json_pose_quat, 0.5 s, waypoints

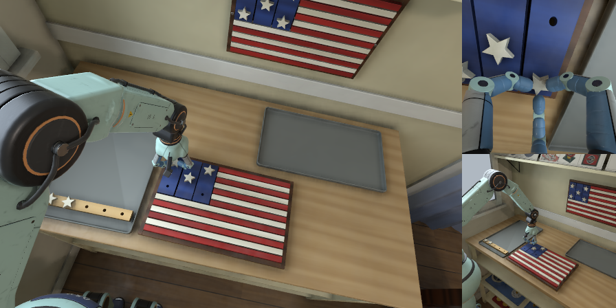R 511 -162 879, 0 0 -100, 39 92 0, 21, tips 0 -18 132, 16 9 132, -17 9 133. Base. Camera 160 -308 1647, 47 -3 -88, 14 -99 10
{"arm": {"position": [0.511, -0.162, 0.879], "rotation": [0.001, -0.199, -0.980, 0.001], "gripper": 0.021, "thumb": [0.000, -0.018, 0.132], "index": [0.016, 0.009, 0.132], "middle": [-0.017, 0.009, 0.133]}, "base": [0.000, 0.000, 0.000]}

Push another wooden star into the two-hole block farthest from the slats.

{"arm": {"position": [0.511, -0.161, 0.868], "gripper": 0.007, "thumb": [0.000, -0.012, 0.132], "index": [0.011, 0.007, 0.132], "middle": [-0.008, 0.005, 0.133]}}
